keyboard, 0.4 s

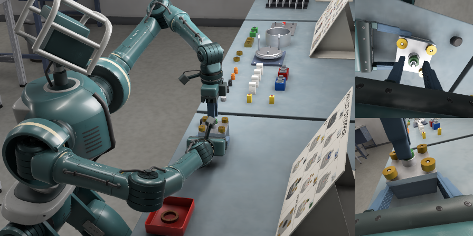R 47 916 1610, 22 30 93, 97 0 -23, 84. L 53 850 1640, 0 100 0, 23 0 97, 38. Base. Camera 943, -3 46 89, 100 7 0

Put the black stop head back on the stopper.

R> x10 L> a6 r20 w29
